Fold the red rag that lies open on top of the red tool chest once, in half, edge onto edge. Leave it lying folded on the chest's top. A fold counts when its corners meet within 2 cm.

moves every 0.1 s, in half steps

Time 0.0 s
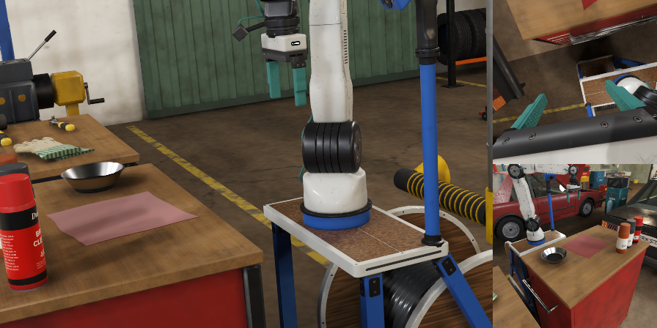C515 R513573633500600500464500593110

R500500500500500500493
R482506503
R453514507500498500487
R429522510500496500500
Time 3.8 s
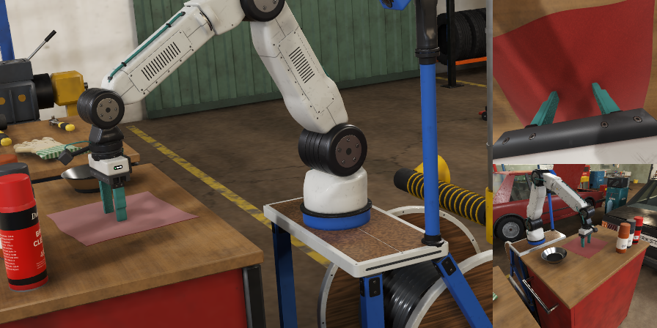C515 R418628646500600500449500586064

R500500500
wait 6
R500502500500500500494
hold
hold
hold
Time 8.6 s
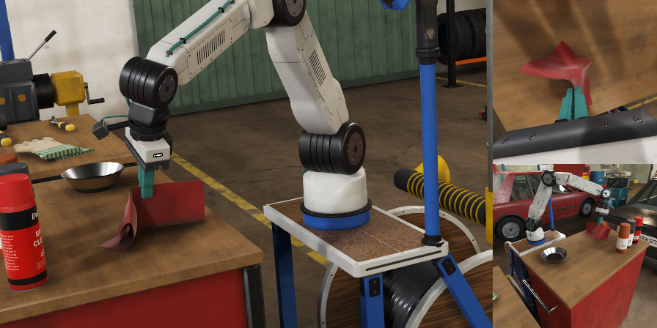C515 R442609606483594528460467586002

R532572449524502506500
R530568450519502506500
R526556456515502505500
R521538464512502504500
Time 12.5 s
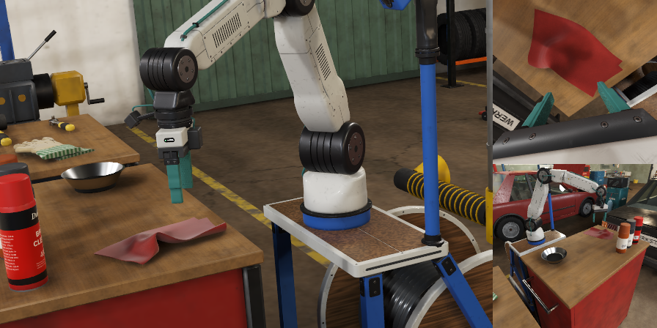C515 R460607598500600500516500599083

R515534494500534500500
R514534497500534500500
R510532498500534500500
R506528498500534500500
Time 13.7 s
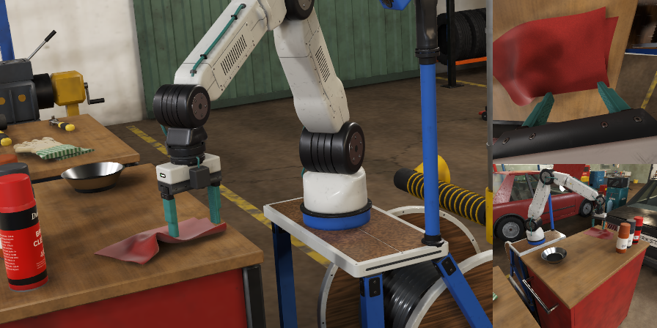C515 R464623596500600500580500560083

R500512500500502500500
R500512500500506500500
R500510500500510500500
R500508500500512500500
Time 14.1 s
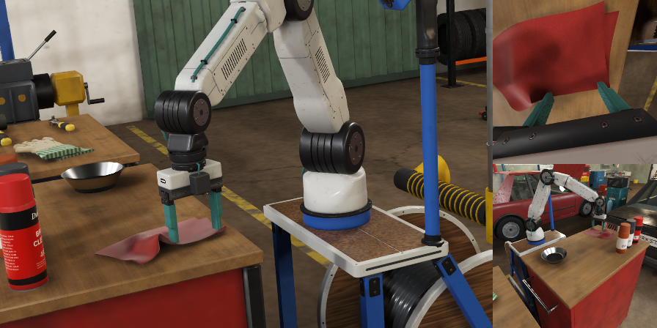C515 R464625596500600500583500556083

R500506500500512500500
R500504500500512500500
R500504500500512500500
R502504499500512500500
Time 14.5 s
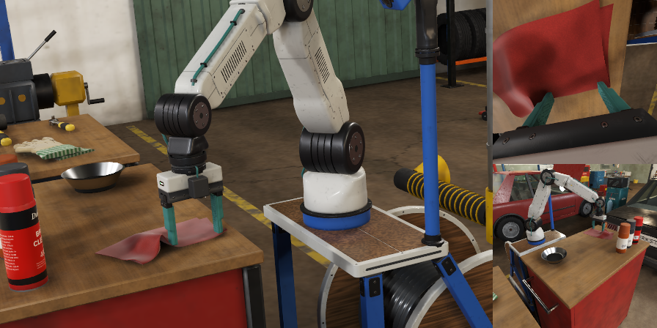C515 R464627596500600500588500548083

R502502499500510500500
R500502500500508500500
hold
hold
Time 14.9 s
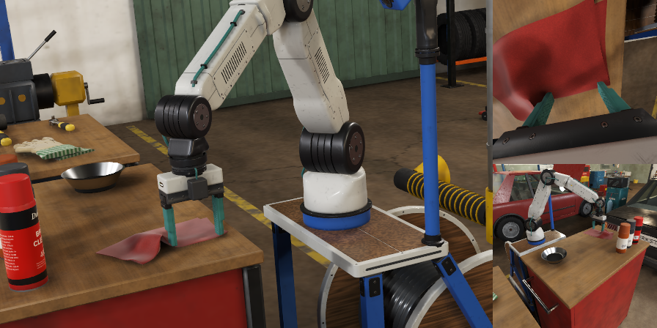C515 R464627596500600500590500543083

hold
R501500497500506500500
R502500495500512500500
R502500495500514500500
R501500497500514500500
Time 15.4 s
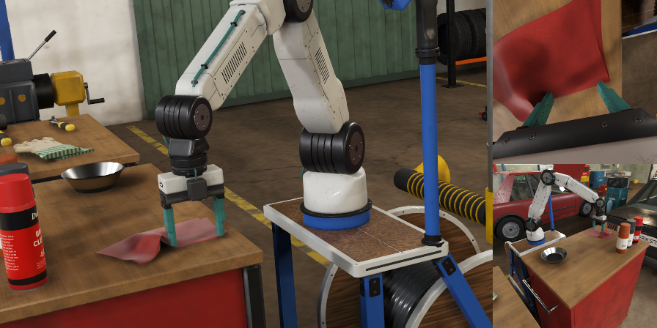C515 R464627595500600500593500536083

R501502497500514500500
R502500495500512500500
R501500497500508500500
hold
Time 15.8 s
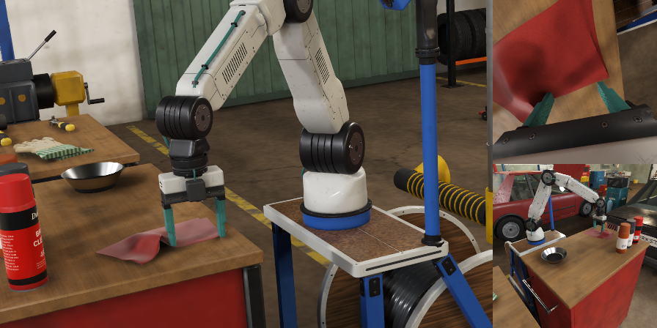C515 R465627595500600500596500528083

R500500500
hold
R499494498500498500500
R492470495500488500500
R481444488500478500490
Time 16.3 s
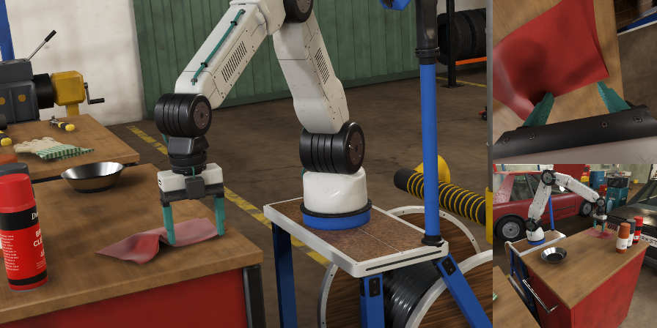C515 R464625594500600500595500531083

R456440474499472498460
R433452459499472498460
R420482451500474500460
R419512449501472502460
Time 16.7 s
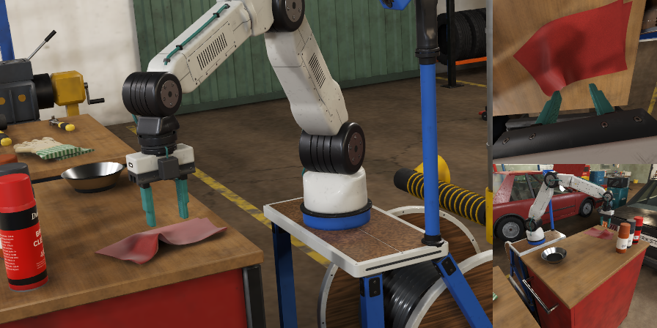C515 R451615586501600500586500551043

R431542458500472500460
R452556469500476500460
R472550483500484500460
R489534493498494501466
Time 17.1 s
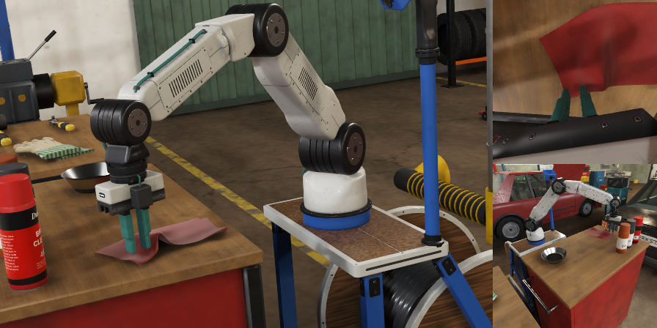C515 R439625579501600501576499565004

R497520499
R498514501500502500500
R485506501500512500500
R473502502500522500500
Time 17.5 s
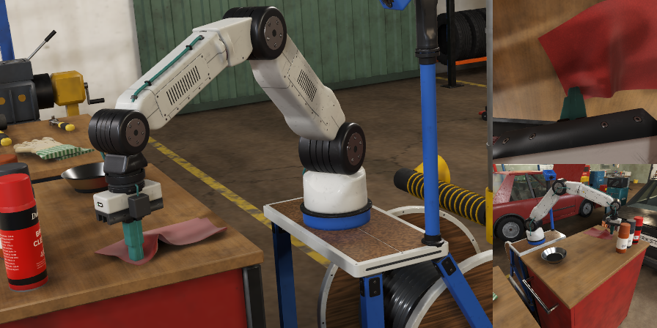C515 R437628579501600500578500562000

R466502500500526500500
R463500499500528500500
R463502497500528500500
R466502494501526502500
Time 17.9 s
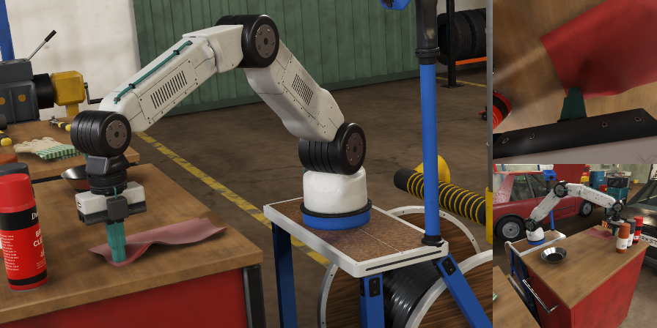C515 R429628579501600500590499545000

R469502490501518502500
R470502490500508500500
R480502493
hold
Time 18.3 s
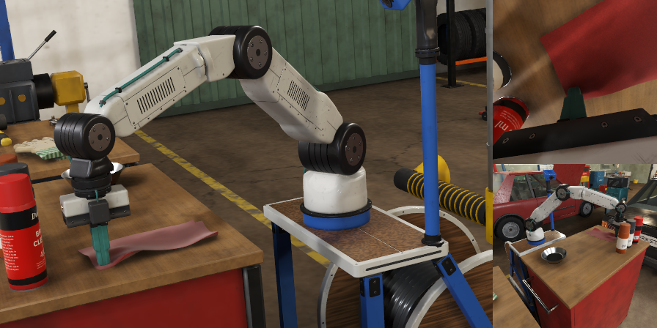C515 R423628577501600500593499537000

hold
hold
R503476503
R505450507500500500540
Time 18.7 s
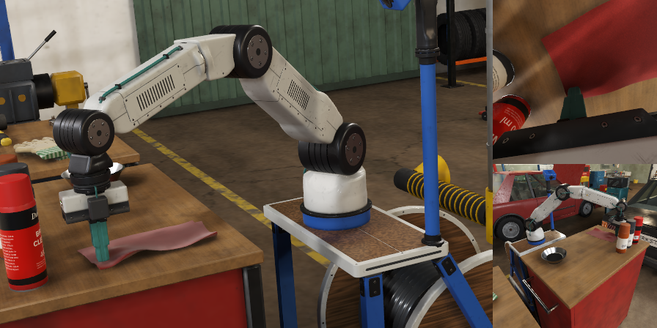C515 R424625577501600500593499537000

R511430519498500501540
R518426532500500500540
R528426545500500500540
R534436556500500500540
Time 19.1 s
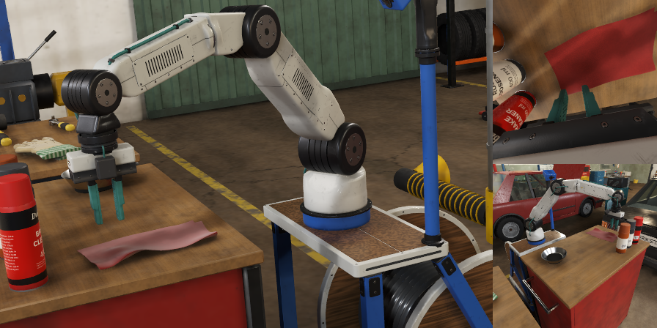C515 R428609585500600500593500537040

R539444564500500500540
R541454568502500499540
R541462568
R540470566
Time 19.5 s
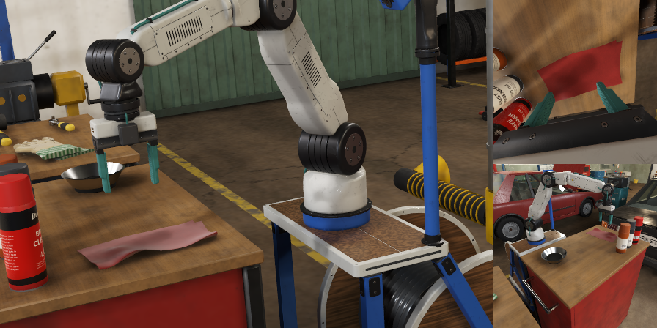C515 R438599600500600500593500537080

R534478556
R524486540
R512494521
hold
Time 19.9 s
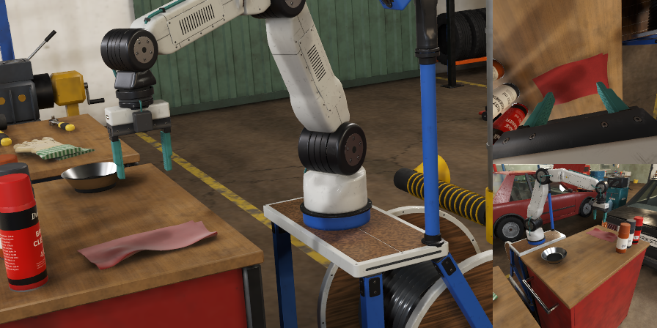C515 R442597608500600500593500537080

hold
hold
R501502491500474500525
R504504482500446500500
R507506472500424500500
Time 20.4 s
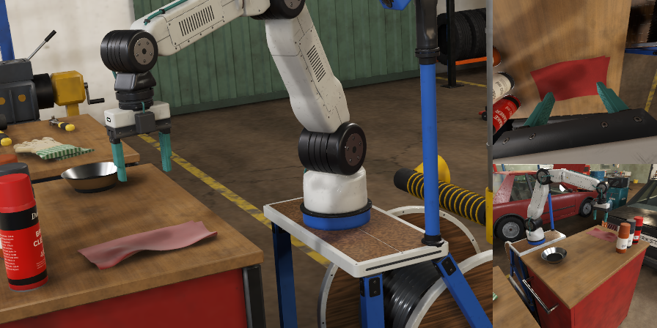C515 R442597606500600500584499555080

R508510465498408501500
R509516462500398500500
R509518462500390500500
R508522465500388500500
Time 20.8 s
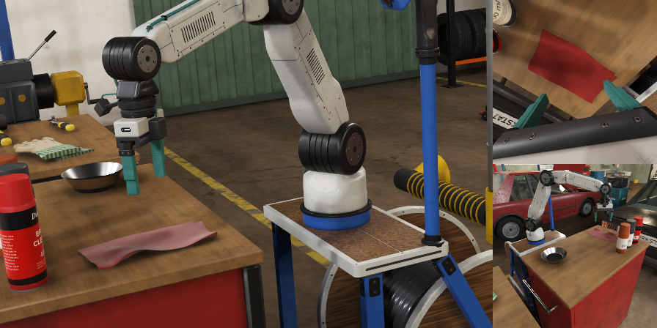C515 R444600597500600500521500598105

R507526467500388500500
R506530470500388500500
R505534474500388500500
R507536478500388500500
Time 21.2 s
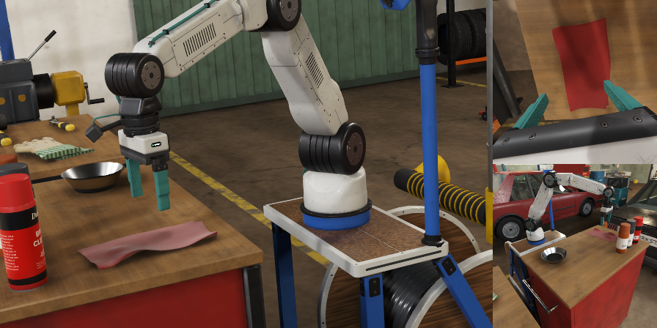C515 R445607591500600500439500579105

R506540483500388500500
R504540488499392498500
R501538491499398498500
R500534494500408500500
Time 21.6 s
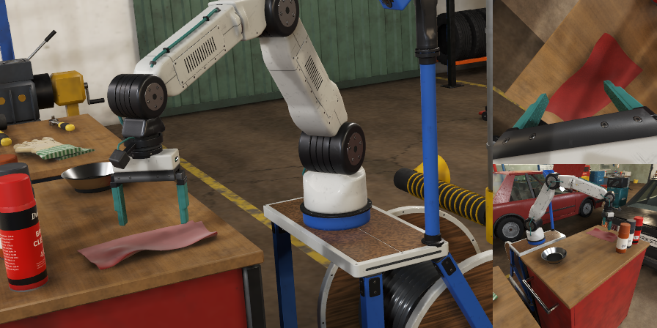C515 R446616588501600500400501508105

R501528497498422501500
R502524499498438501500
R500518500500454500500
R500508500500476500500
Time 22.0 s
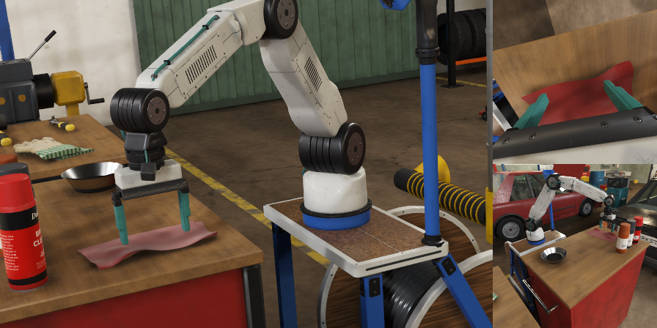C515 R446621587500600500409500459105

hold
hold
hold
R502510499501498502500
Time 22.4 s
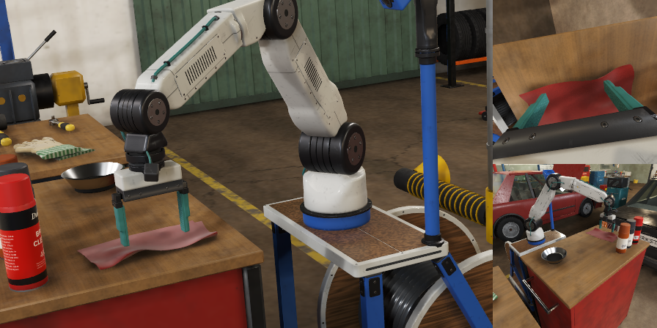C515 R446622587500600500410500456105

R501520497
R501524497502496499500
R501520497
R503516497500496500500
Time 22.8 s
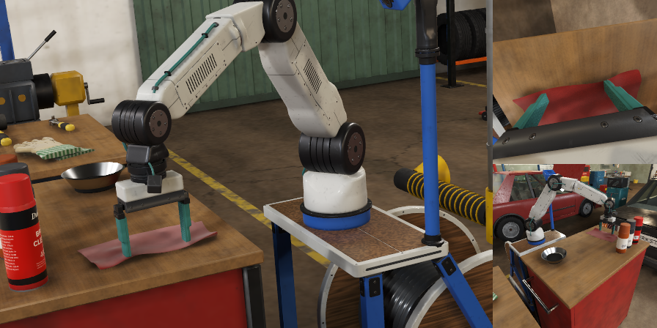C515 R447627586500600501411500454105

R503512497498496501500
R501510497
R499506498500500500505
R495502504500508500500
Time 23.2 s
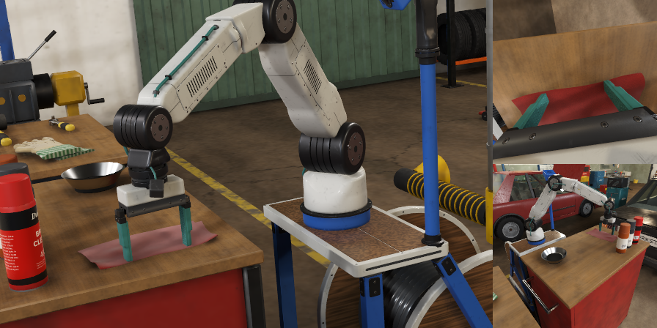C515 R447628586500600500412500453105

R492502507500518500500
R489504511500530500500
R485502512500536500500
R486502514500538500500
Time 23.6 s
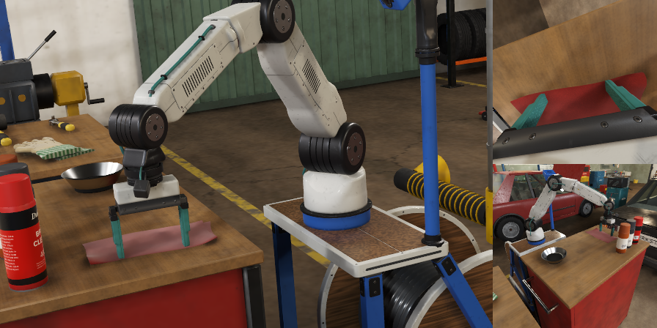C515 R444628588500600500403500475110

R488504513500540500500
R490502514500540500500
R493502515500538500500
R495504515500538500500
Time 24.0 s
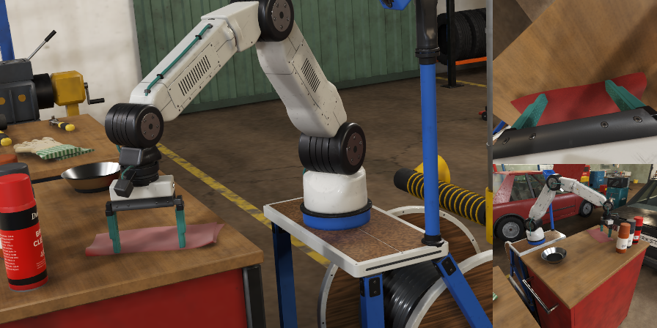C515 R442628591500600500400500504110

R497502514500538500500
R497502514500538500500
R499504515500540500500
R501502515500540500500
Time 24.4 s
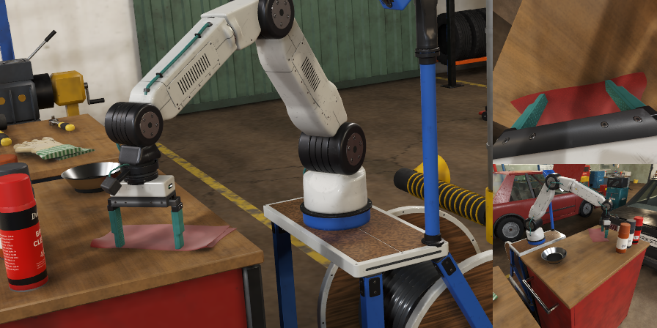C515 R442628595500600500406500533110

R504502516500538500500
R506502515500538500500
R508504514500538500500
R509502514500538500500
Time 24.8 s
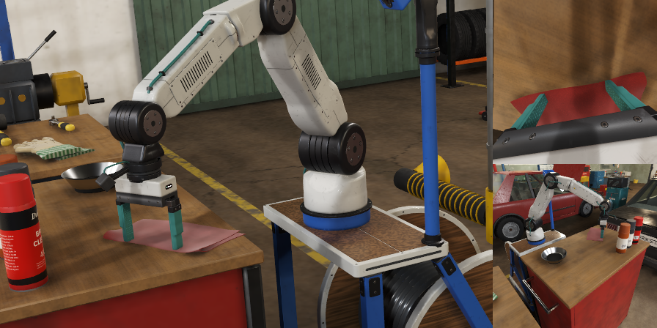C515 R443628598500600500419500559110

R509502514500538500500
R512504515500538500500
R515502516500540500500
R516502515500540500500
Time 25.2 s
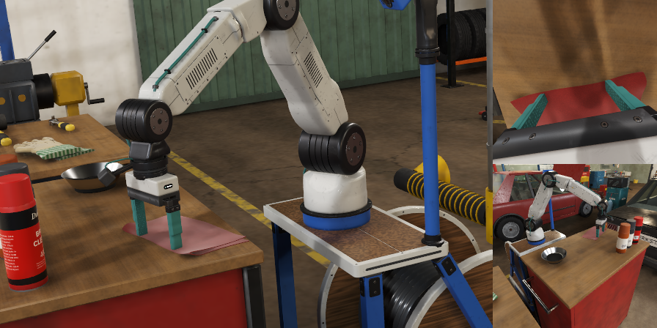C515 R446628601500600500441500581110

R518502514500538500500
R520504514500536500500
R522504513500532500500
R530502517502518499500
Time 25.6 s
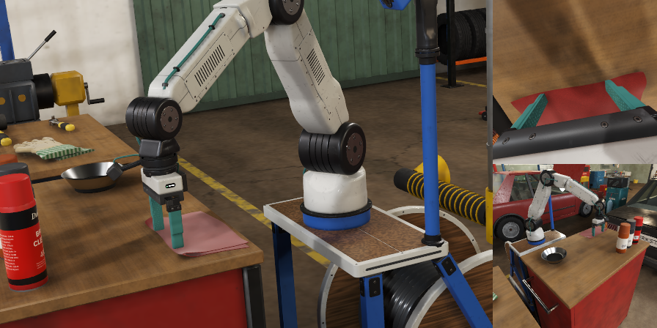C515 R451628604500600500463500593110

R540502521
R552504523
R561504526500500500500
R566502527
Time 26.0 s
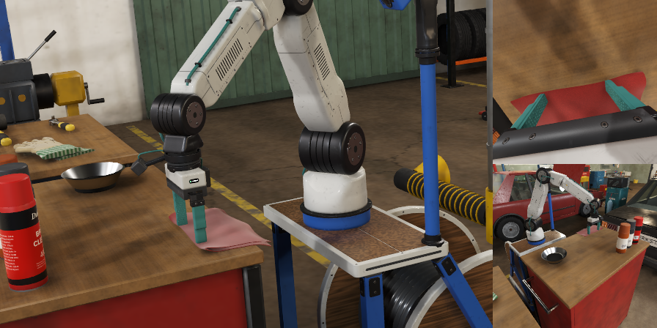C515 R463628609500600500464500593110

R563502525
R553504523
R541504517
R522502509
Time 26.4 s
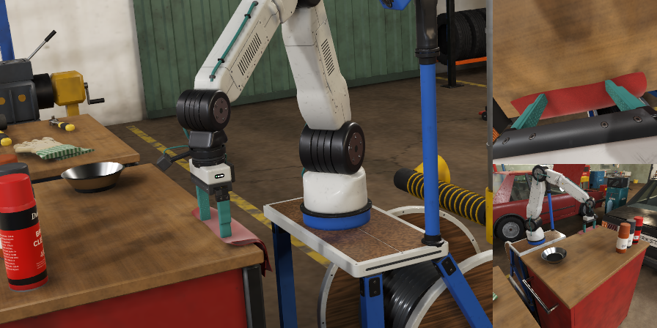C515 R473628613500600500464500593110

hold
R503504501
hold
hold
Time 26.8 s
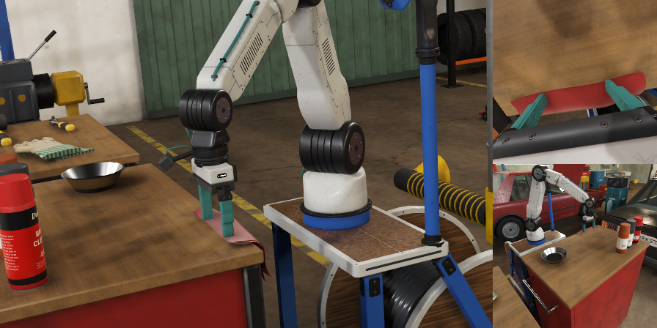C515 R473628613500600500464500593110

hold
hold
hold
hold
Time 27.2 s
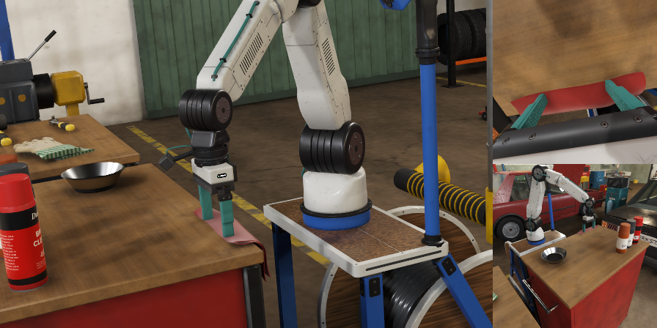C515 R473628613500600500464500593110

hold
hold
hold
hold
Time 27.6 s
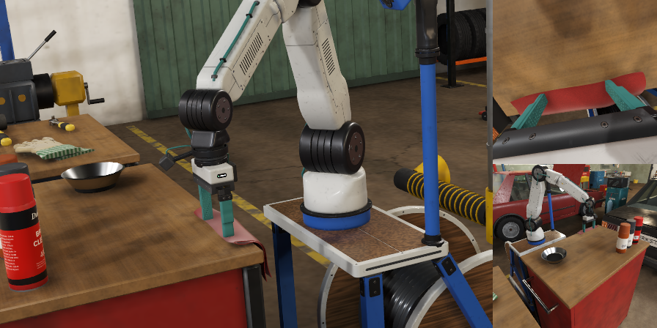C515 R473628613500600500464500593110

hold
hold
hold
R479504491
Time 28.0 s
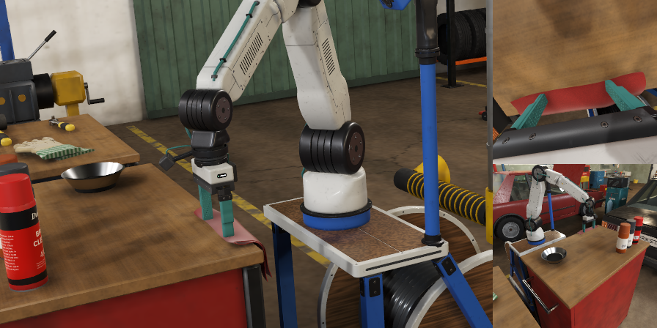C515 R473628613500600500464500593110

R458504484
R445502478
R440502476
R437502475
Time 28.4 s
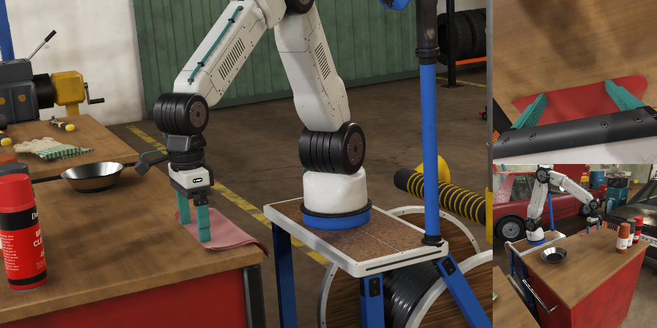C515 R461628608501600500464500593110

R437502475
R434504473
R437504475
R445502478
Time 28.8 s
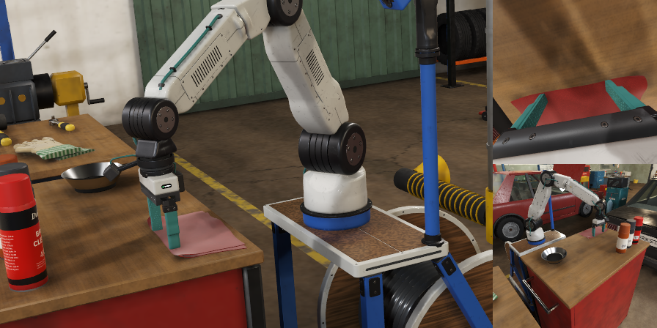C515 R447628603501600500464500593110

R454502481
R472504489
hold
hold
hold
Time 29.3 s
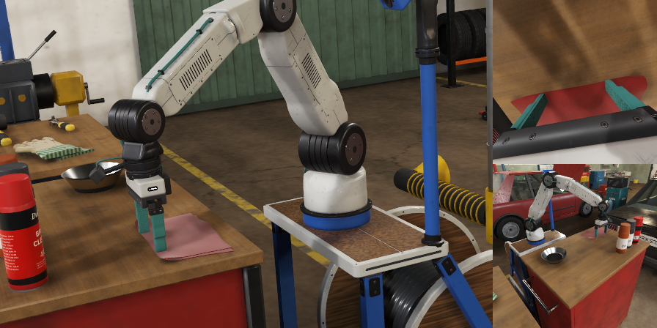C515 R443628601501600500464500593110

R500476500
R503446501
R508420503
R513408506
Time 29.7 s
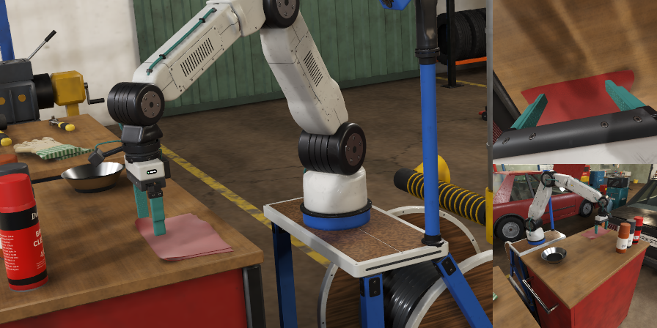C515 R443618601500600500464500593110

R522408509
R530416512
R530434512
R528454511
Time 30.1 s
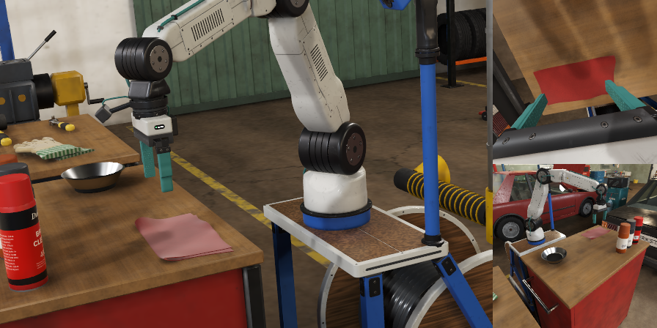C515 R449599604500600500464500593110

R515478507
R505492502
hold
hold
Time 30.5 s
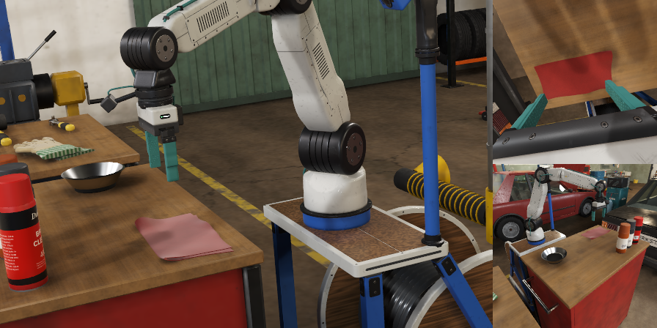C515 R451596605500600500463500593110

hold
hold
hold
hold
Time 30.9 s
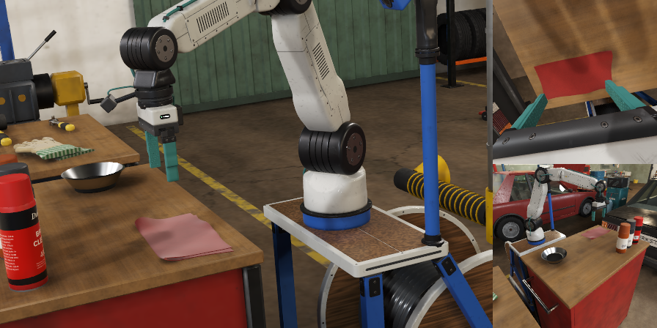C515 R451597605500600500463500593110

hold
hold
hold
hold
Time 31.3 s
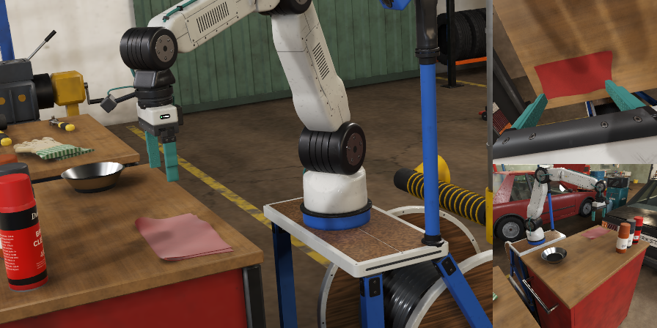C515 R451597605500600500463500593110

done
